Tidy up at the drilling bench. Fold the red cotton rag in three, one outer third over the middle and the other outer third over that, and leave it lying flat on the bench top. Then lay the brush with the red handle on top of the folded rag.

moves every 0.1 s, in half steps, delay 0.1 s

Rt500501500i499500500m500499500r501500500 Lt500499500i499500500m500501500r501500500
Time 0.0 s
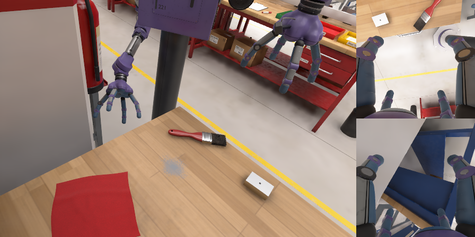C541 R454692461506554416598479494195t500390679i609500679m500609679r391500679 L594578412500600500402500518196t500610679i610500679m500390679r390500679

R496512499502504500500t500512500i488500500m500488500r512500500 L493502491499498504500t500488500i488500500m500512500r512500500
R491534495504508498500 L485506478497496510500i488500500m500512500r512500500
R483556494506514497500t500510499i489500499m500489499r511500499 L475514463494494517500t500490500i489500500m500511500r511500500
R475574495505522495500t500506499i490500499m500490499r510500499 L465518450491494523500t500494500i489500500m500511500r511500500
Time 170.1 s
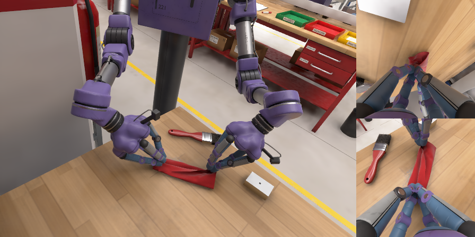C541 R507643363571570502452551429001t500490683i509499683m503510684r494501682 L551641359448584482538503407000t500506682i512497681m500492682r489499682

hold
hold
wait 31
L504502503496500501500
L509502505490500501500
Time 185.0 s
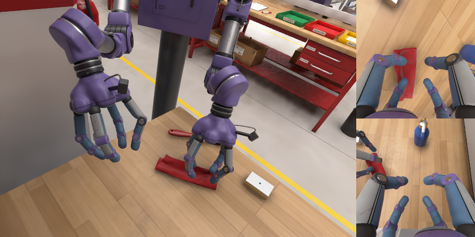C541 R480610340540582458408536484060t500460679i540500679m500540679r460500679 L542641353492591459558470424068t500544679i544500679m500456679r456500678

L507518507
L507512505
L504508503
hold
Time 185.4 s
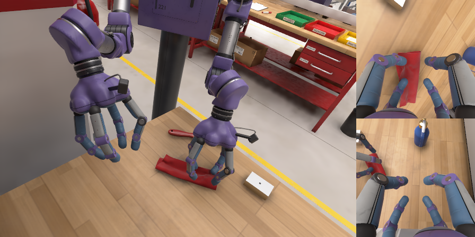C541 R480610340540582458408536484060t500460679i540500679m500540679r460500679 L544644354492591459558470424068t500544679i544500679m500456679r456500678

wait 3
L498502498t500505500i505500500m500495500r495500500
L496502499500500502500t500509500i509500500m500491500r491500500
L496502497
L496500497i506500500
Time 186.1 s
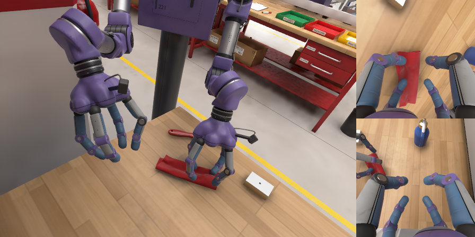C541 R480610340540582458408536484060t500460679i540500679m500540679r460500679 L543644354492591459558471424081t500551679i549500679m500450679r450500679

L496500497
L496498497i503500500
L496498499
L496498499
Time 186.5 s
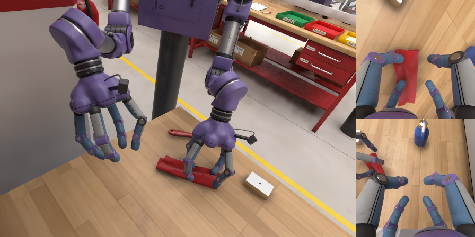C541 R480610340539582458408536484060t500460679i540500679m500540679r460500679 L542644353491591459558471424086t500553679i553500678m500447679r447500679

L498494500i499500500
L500486500
L500476502502500500500
L501466506504500499500
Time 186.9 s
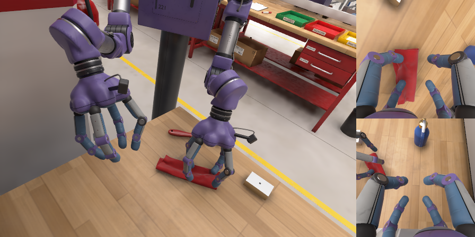C541 R480610340540582458408536484060t500460679i540500679m500540679r460500679 L542642353491591459558471424086t500553679i553500678m500447679r447500679

L500456514506500499500
L501454520508500499500
L500470514
hold
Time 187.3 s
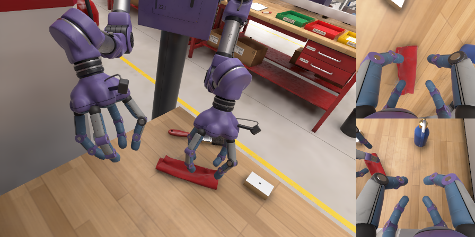C541 R480610340540582458408536484060t500460679i540500679m500540679r460500679 L542633356492592462558473423086t500553679i553500678m500447679r447500679

hold
L500500500
hold
L501496506502500502500t500509500i509500500m500491500r491500500
L500492514505502505500
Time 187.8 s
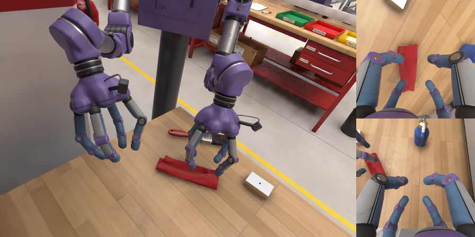C541 R480610340540582458408536484060t500460679i540500679m500540679r460500679 L542633357492593463558474423087t500553679i553500678m500447679r447500679

L502488528509502511500
L501490542514500516500
L503492554517500520500
L502494562521500524500
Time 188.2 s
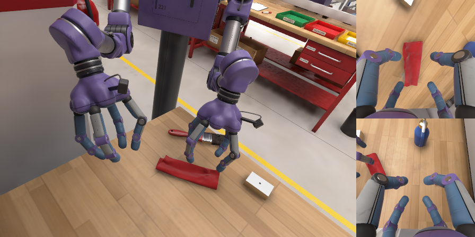C541 R480610340540582458408536484060t500460679i540500679m500540679r460500679 L542631364484594470559485421104t500562679i561500678m500439679r438500679

L502496564521500526500
L502498566524502527500
L502500566524502527500
L502504566524502527500
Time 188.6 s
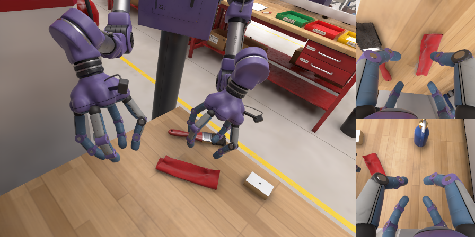C541 R480610340540582458408537484060t500460679i540500679m500540679r460500679 L542630378467593483560506420104t500562679i562500678m500438679r438500679

L500506566524502527500
L502510566524502527500
L502512560521502526500
L502512550519500522500
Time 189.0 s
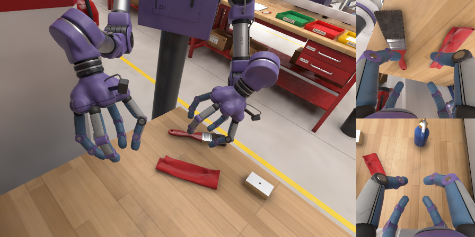C541 R480610340540582458408537484060t500460679i540500679m500540679r460500679 L541631392450587496556529423104t500562679i562500678m500438679r438500679

L501512538514500516500
L501512524509502511500
L500512514
L501506506502500504500
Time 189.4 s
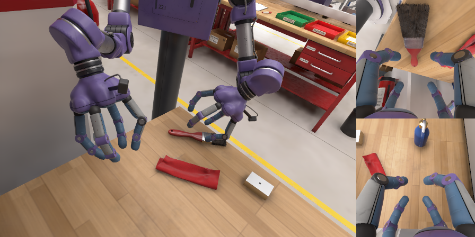C541 R480610340540582458408536484060t500460679i540500679m500540679r460500679 L541633399442581504553541425104t500562679i562500678m500438679r438500679

L500502502
hold
hold
L498520500500502500500
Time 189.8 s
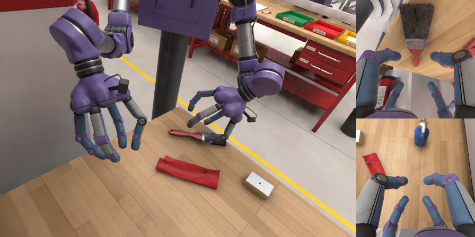C541 R480610340540582458408536484060t500460679i540500679m500540679r460500679 L541634400441581504552542426104t500562679i562500678m500438679r438500679

L498538502500504500500
L498544502
L498534500
L500522500
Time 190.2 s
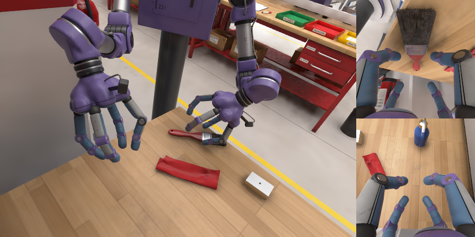C541 R480610340540582458408536484060t500460679i540500679m500540679r460500679 L541641400441581505551542425104t500562679i562500678m500438679r438500679

hold
hold
L502502500t500495500i495500500m500506500r506500500
Lt500488500i488500500m500512500r512500500
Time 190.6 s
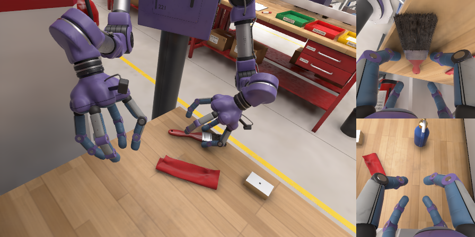C541 R480610340540582458408536484060t500460679i540500679m500540679r460500679 L541642400441581505551542425101t500560679i561500678m500439679r439500679

L504504499t500488500m500512500
L504502499t500488500i489500500m500512500r512500500
L504502499t500489500i489500500m500512500r511500500
L504502499t500499500i494500500m500505500r510500500
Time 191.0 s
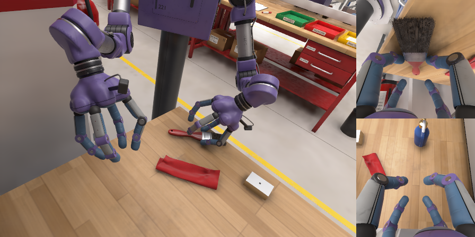C541 R480610340540582458408536484060t500460679i540500679m500540679r460500679 L541643400441581505551542425071t500545679i549499679m500455679r454500679

L504502499t500502500i502501500m500505500r505500500
L504502499t500496499i496502499m500503499r501500499
L504504499t500490497i491502497m500508497r505500497
Lt500487496i484502495m500513495r511500496
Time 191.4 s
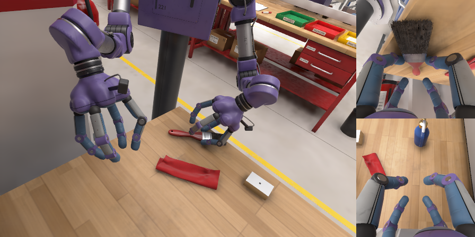C541 R480610340540582458408536484060t500460679i540500679m500540679r460500679 L542643400441581505551542425064t500544679i547497679m500461678r460500677

L502502502t500488496i483504495m500512495r511500496
Li484506495m500508497
Li485506495m500503499
Lr501500500
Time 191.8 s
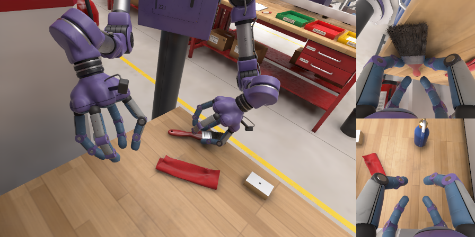C541 R480610340540582458408536484060t500460679i540500679m500540679r460500679 L543644400441581505551542425049t500540678i544493678m500472673r470500674

hold
hold
hold
L500488500
L500476498
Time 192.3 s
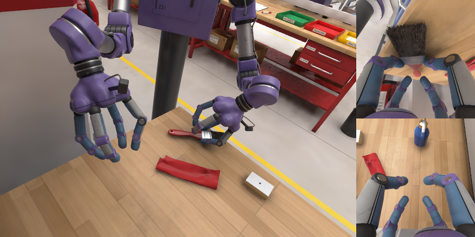C541 R480610340540582458408536484060t500460679i540500679m500540679r460500679 L543644400441581505551542425049t500540678i543492678m500472674r470500674

L499466496
L497462490
L494460481500502500500
L490460471500504500500
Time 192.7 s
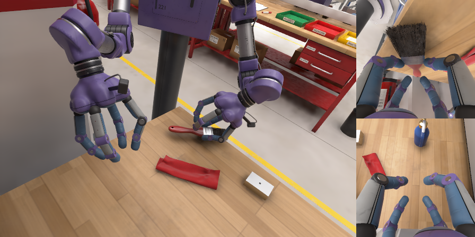C541 R480610340539582458408536484060t500460679i540500679m500540679r460500679 L542636399441581505551542425049t500540678i543492678m500472674r470500674

L487464457500506500500
L481472446500508500500
L477484432500510500500
L477492426500512498500
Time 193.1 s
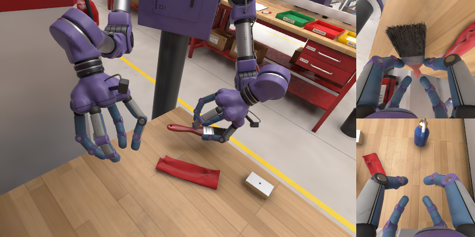C541 R480610340539582458408536484060t500460679i540500679m500540679r460500679 L539630389441580508547542422049t500540678i543492678m500472674r470500674

L474498423500512498500
L472498423498512498500
L474500423498512500500
L476502424498510500500
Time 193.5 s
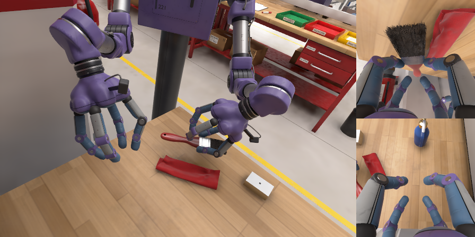C541 R480610340539582458408536485060t500460679i540500679m500540679r460500679 L533629371442580515538543418049t500540678i543492678m500472674r470500674

L480512434498508498500
L481520446498506498500
L489530461496504499500
L493532475
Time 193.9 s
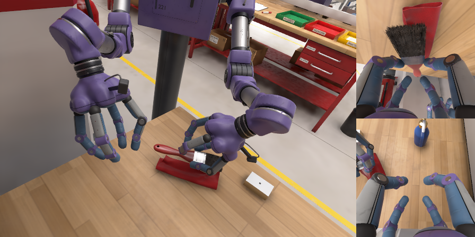C541 R480610340539582458408536485060t500460679i540500679m500540679r460500679 L529632360443580519533543416049t500540678i543492678m500472673r470500674

L498522488
L501508496
hold
hold
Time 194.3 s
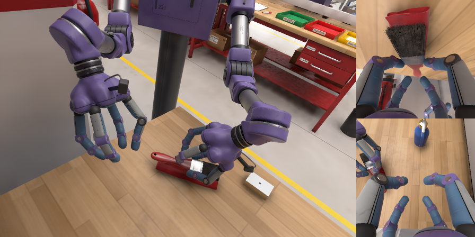C541 R480610340539582458408536484060t500460679i540500679m500540679r460500679 L529636358444581518533542415049t500540678i543492678m500472673r470500674

hold
L502506500
L504512499500502500500
L504516501500504500500
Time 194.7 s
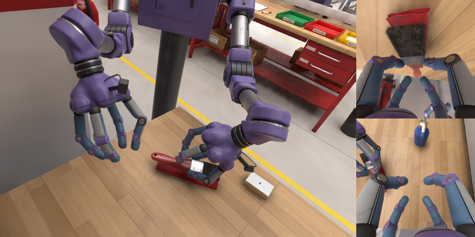C541 R480610340540582458408536484060t500460679i540500679m500540679r460500679 L529637358444581517533541415049t500540678i543492678m500472673r470500674

L504514501
L502516500
L502518500
L500516500
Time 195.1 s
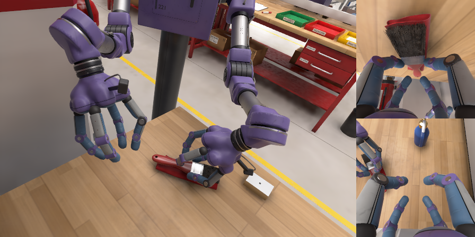C541 R480610340540582458408536484060t500460679i540500679m500540679r460500679 L530640358444581518532541415049t500540678i543492678m500472673r470500674

L500510500
L500506500
hold
hold
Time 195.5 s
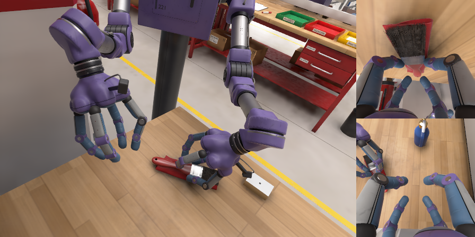C541 R480610340540582458408536484060t500460679i540500679m500540679r460500679 L530642358444581518532541415049t500540678i543492678m500472673r470500674

hold
Lt500495498i491504497m500496501r497500501
Lt500508500i505504500m500481504r482500504
L502500500t500523501i521504501m500465505r466500505
Lt500524501i526504501m500464504r465500503
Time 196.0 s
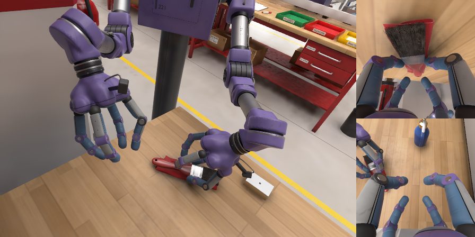C541 R480610340540582458408536484060t500460679i540500679m500540679r460500679 L530642358444581518532541415076t500550678i549495678m500455677r454500678

Lt500520500i521505501r476500501
Lm500488500
Lt500507500
L500502500t500505500
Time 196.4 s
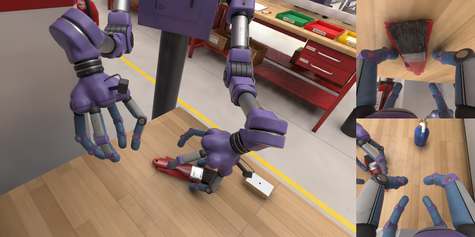C541 R480610340540582458408536484060t500460679i540500679m500540679r460500679 L530642358444581518532541415118t500568678i568499679m500431679r431500679

Lt500505501
Lt500505501i503502500
hold
Lt500505500
L500502500
L498500502
L496498502
L496496501i501500500
